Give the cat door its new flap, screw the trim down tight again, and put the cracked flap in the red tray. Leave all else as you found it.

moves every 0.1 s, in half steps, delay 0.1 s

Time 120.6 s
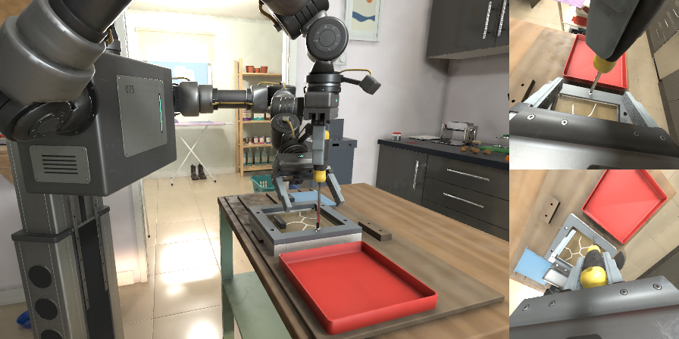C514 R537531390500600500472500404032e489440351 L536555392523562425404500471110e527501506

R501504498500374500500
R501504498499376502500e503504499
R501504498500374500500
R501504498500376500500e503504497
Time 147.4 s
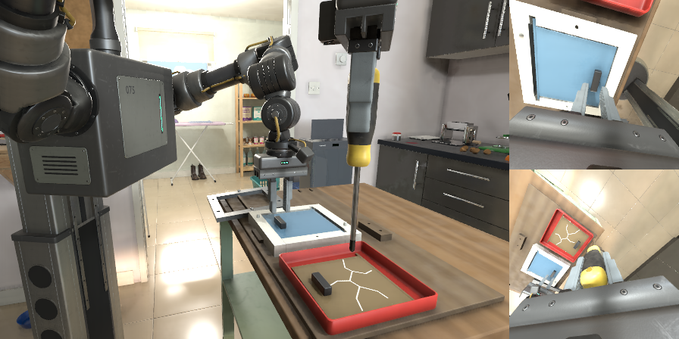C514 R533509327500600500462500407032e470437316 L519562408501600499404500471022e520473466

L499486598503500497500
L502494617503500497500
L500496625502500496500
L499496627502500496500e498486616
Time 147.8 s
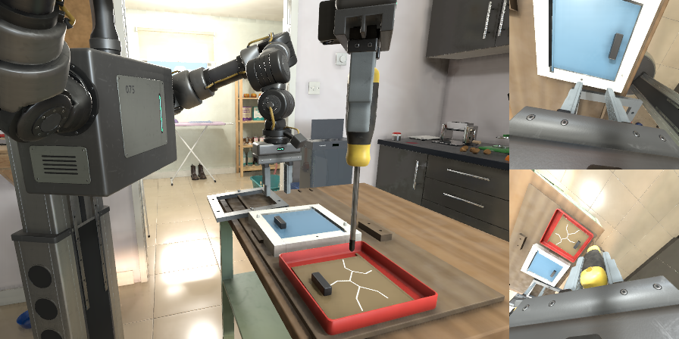C514 R533509327500600500462500407032e470437316 L519559428503600501404503471042e522468482

L499496623502500495500e483468604
L499496618504500495500e477466599
L498496596e480482583
L499498565
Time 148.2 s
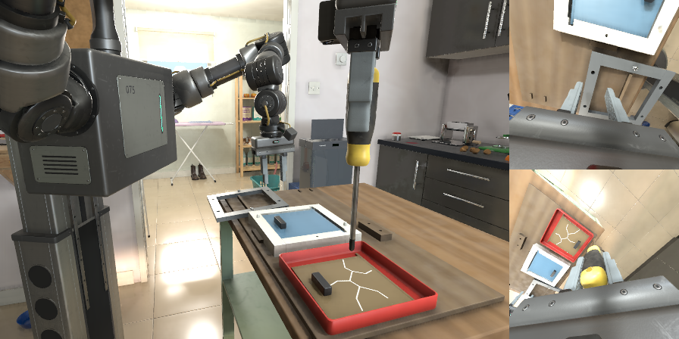C514 R532509327500600500462500407032e470437316 L519558453506600502404507471042e519463504

L501498536
L500500515
L500500504501500498500
hold
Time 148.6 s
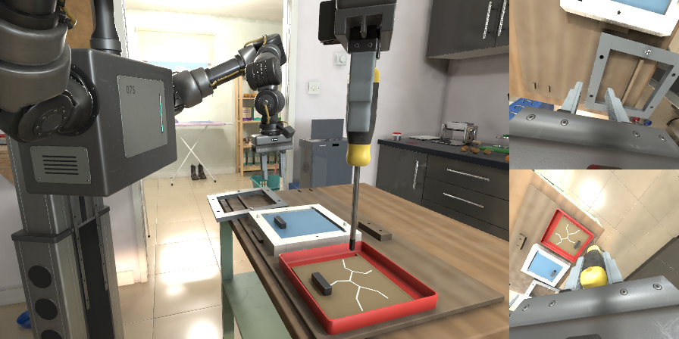C514 R533509327500600500462500407032e470437316 L519558460506600502404507472042e517462513

hold
hold
L498520499500502500500
L496540498
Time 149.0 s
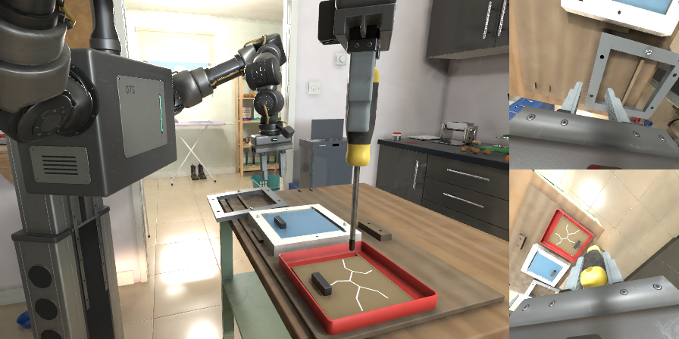C514 R532509327500600500462500407032e470437316 L519558460507600502404508472042e517462513

L496552498
L500552500501500498500
L502548501
L502540501
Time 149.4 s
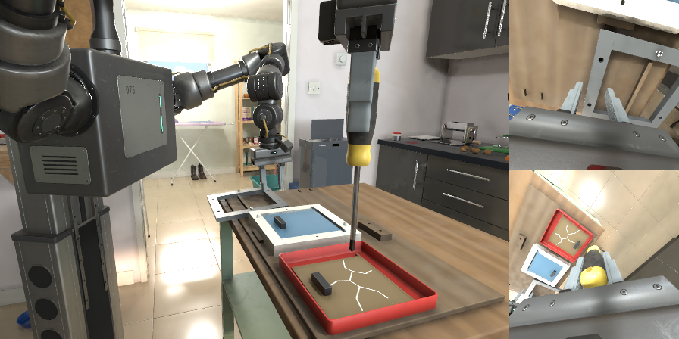C514 R533509327500600500462500407032e470437316 L519569460508600503404508472042e521470511

L502528501
L500520500
hold
hold
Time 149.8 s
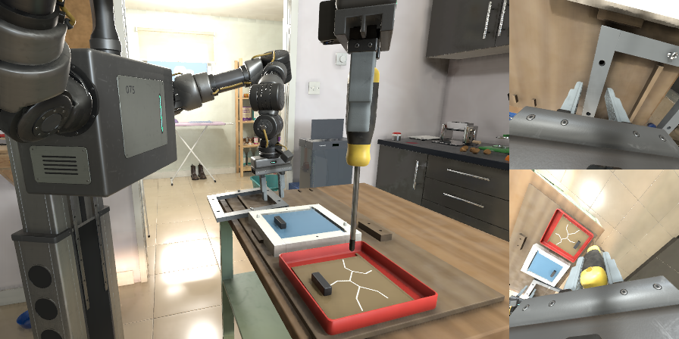C514 R533509327500600500462500407032e470437316 L519574460508600503404508472042e523475510

hold
L499500502500500500460
L499500502500500500460
L499500502500500500460
L500500500500500500472
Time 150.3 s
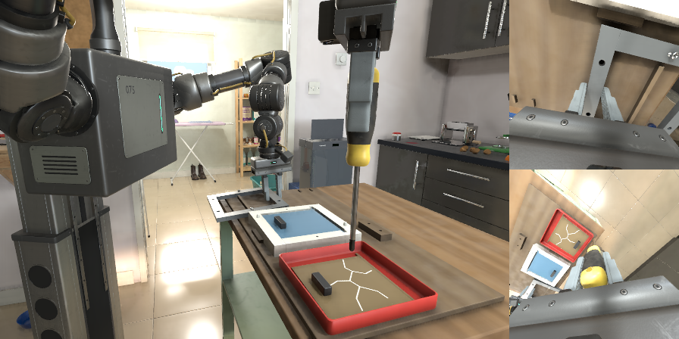C514 R532509327500600500462500407032e470437316 L519574460508600503404508472025e523476510

hold
hold
L500494500
L498486499498500504500e494484504
